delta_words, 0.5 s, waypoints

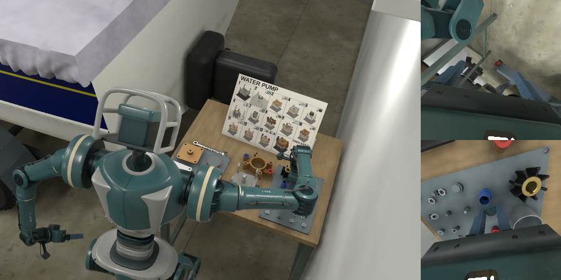R 432 1442 1123, 0 100 0, 37 0 93, 24. L -522 1726 1025, 61 64 46, -79 46 41, 110. Base. Camera 2283, 4 72 69, 100 -6 0

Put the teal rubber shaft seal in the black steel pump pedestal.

R left 26 up 50 near 1 close 2 L right 0
